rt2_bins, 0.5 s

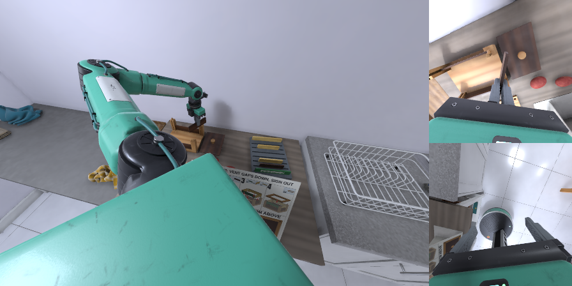R 429 -330 293, 0 0 -100, -34 -94 0, 110. L 362 692 179, 0 0 -100, 22 -98 1, 5. Base. Head 58 48. Camera 95 68 748, 35 57 -75, 85 -53 0

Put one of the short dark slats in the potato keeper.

0 128 128 128 128 128 128 0 71 187 128 129 127 178 255 128 128 128 128 128
